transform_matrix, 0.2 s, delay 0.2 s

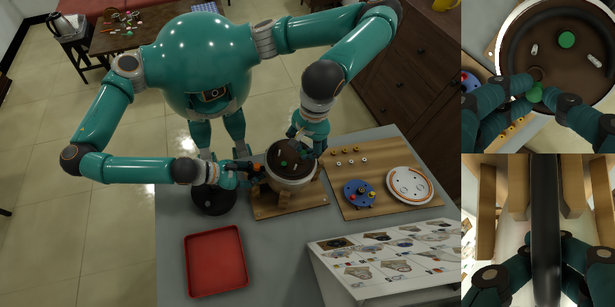R 484 98 131, 1 84 -54, -100 1 0, 0, tips 0 14 137, 12 -2 141, -12 -6 141. L 488 216 239, -1 0 -100, -81 -59 1, 7, tips 0 12 145, 12 -12 147, -12 -12 147. Base. Camera 798 20 784, -54 1 -84, 19 97 -11
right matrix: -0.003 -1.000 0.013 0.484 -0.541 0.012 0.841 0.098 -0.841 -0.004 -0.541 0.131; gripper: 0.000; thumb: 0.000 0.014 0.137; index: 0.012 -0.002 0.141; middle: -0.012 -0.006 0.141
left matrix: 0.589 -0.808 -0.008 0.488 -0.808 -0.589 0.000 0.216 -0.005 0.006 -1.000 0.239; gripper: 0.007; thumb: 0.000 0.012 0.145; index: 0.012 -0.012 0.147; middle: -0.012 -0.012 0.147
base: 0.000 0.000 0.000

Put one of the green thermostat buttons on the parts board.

right matrix: -0.005 -1.000 0.013 0.486 -0.541 0.013 0.841 0.094 -0.841 -0.003 -0.541 0.132; thumb: 0.000 0.032 0.121; index: 0.012 -0.019 0.131; middle: -0.012 -0.020 0.132
left matrix: 0.536 -0.844 -0.011 0.476 -0.844 -0.536 0.006 0.266 -0.011 0.006 -1.000 0.252; gripper: 0.000; thumb: 0.000 0.009 0.144; index: 0.012 -0.009 0.145; middle: -0.012 -0.009 0.146
